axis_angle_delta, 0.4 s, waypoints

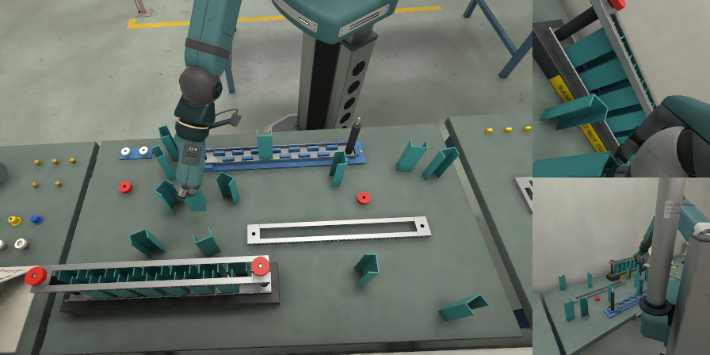R 660 336 172, 32 -21 -92, 55 83 1, 0, tips 16 40 125, 17 54 126, 6 44 69. Base. Camera 676 716 773, -26 -43 -86, -82 57 -4

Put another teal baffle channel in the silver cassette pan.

position: 0.0 0.0 7.4; rotation: -0.71 0.52 -0.47 0.3; thumb: 0.0 0.4 -0.1; index: 0.1 -0.4 -0.1; middle: 0.0 0.0 0.0
base: 0.0 0.0 0.0
